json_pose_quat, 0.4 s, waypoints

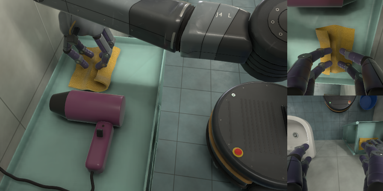R 680 -91 1123, 0 0 -100, 0 100 0, 151, tips 22 -87 176, 22 87 176, -22 87 176, -22 -87 176. L 757 215 837, -5 1 -100, 100 0 -5, 19, tips 22 21 175, 22 -18 174, -22 -17 174, -22 17 174. Camera 538 698 1356, 9 -58 -81, -99 -15 -1
{"right": {"position": [0.680, -0.091, 1.123], "rotation": [0.000, 0.000, -1.000, 0.000], "gripper": 0.151, "thumb": [0.022, -0.087, 0.176], "index": [0.022, 0.087, 0.176], "middle": [-0.022, 0.087, 0.176], "ring": [-0.022, -0.087, 0.176]}, "left": {"position": [0.757, 0.215, 0.837], "rotation": [0.022, -0.708, -0.706, 0.012], "gripper": 0.019, "thumb": [0.022, 0.021, 0.175], "index": [0.022, -0.018, 0.174], "middle": [-0.022, -0.017, 0.174], "ring": [-0.022, 0.017, 0.174]}}

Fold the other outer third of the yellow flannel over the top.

{"left": {"position": [0.762, 0.215, 0.847], "rotation": [0.014, -0.711, -0.703, 0.008], "gripper": 0.026, "thumb": [0.022, 0.023, 0.176], "index": [0.022, -0.023, 0.176], "middle": [-0.022, -0.023, 0.176], "ring": [-0.022, 0.023, 0.176]}}
